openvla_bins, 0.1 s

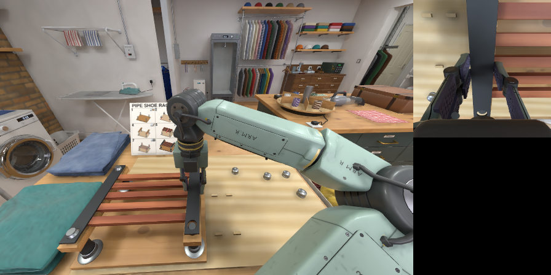R -40 145 423, 0 85 52, -100 2 -3, 36. Base. Camera 510, 0 -85 -52

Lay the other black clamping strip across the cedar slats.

128 129 129 128 128 128 0 128 128 128
